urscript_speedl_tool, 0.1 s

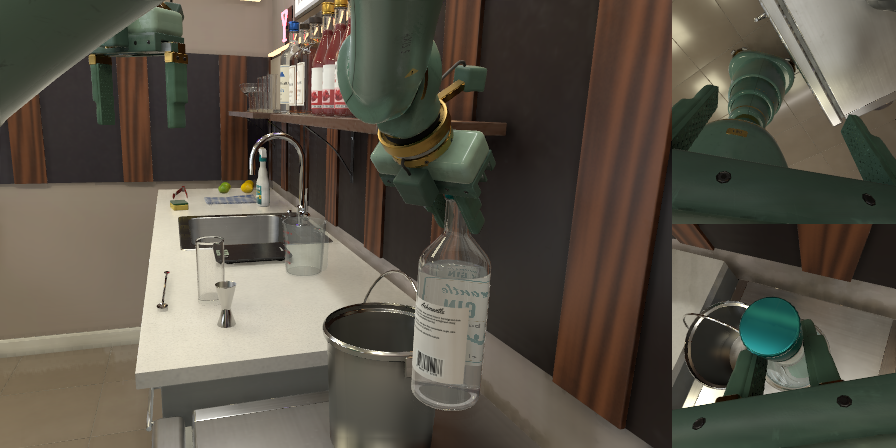R 142 115 573, 47 71 52, 74 0 -68, 30. L -241 12 647, 0 100 0, 89 0 -46, 110. Camera 502, 1 21 98, 100 -2 0

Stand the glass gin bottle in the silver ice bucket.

speedl(in_tool([0.073, -0.082, -0.111, 0.00, 0.00, 0.00]), a=5) # right
rq_move(255) # right
speedl(in_tool([0.000, 0.000, 0.000, 0.00, 0.00, 0.00]), a=5) # left
rq_move(0) # left
